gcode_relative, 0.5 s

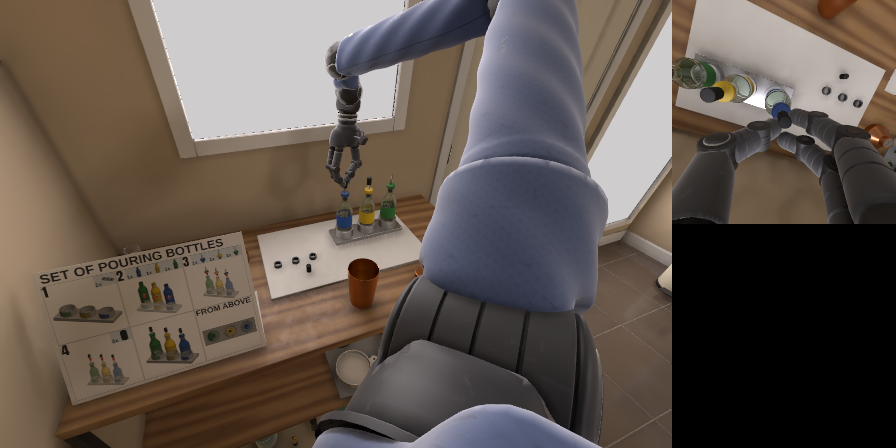R 554 -825 247, -4 14 -99, 34 93 12, 0, tips 0 -14 177, 15 15 179, -15 3 175. Base. Head -57 36. Camera 102 -84 704, 44 -67 -59, -84 -54 0

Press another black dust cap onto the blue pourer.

G91 G1 X0.5 Y0.6 Z-4.8 A0.0 B0.0 C0.0 S9.0
M100 (thumb) 0.0 -14.6 4.2
M100 (index) 0.0 20.7 7.1
M100 (middle) 0.0 6.0 1.5
